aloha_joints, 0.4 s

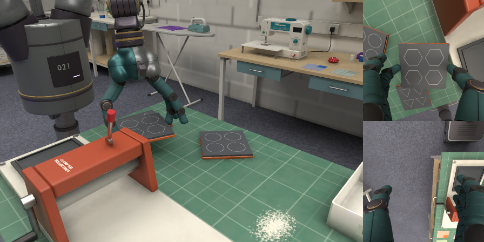R joints 33 29 2 85 -22 57 -111, 625 -630 270, 0 0 -100, 0 100 0, 202, tips 0 -119 232, 37 116 235, 0 116 235, -37 116 235. L joints -19 61 -6 86 -28 31 105, 783 -54 79, 17 -5 -98, -40 -92 -2, 149, tips 0 90 231, 37 -125 232, 0 -86 234, -37 -124 232. Torso joints 292. Camera 1454 -533 486, -64 62 -45, 70 71 -3
[-0.332, 1.068, -0.097, 1.503, -0.485, 0.541, 1.835, 0.74, 0.000, 0.090, 0.231, 0.037, -0.125, 0.232, 0.000, -0.086, 0.234, -0.037, -0.124, 0.232, 0.581, 0.511, 0.040, 1.475, -0.379, 1.000, -1.937, 1.00, 0.000, -0.119, 0.232, 0.037, 0.116, 0.235, 0.000, 0.116, 0.235, -0.037, 0.116, 0.235, 0.292]

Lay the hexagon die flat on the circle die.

[-0.125, 1.076, 0.004, 1.375, -0.512, 0.619, 1.534, 0.66, 0.000, 0.058, 0.232, 0.037, -0.125, 0.232, 0.000, -0.038, 0.231, -0.037, -0.124, 0.232, 0.583, 0.511, 0.040, 1.476, -0.378, 0.998, -1.939, 1.00, 0.000, -0.119, 0.232, 0.037, 0.116, 0.235, 0.000, 0.116, 0.235, -0.037, 0.116, 0.235, 0.293]
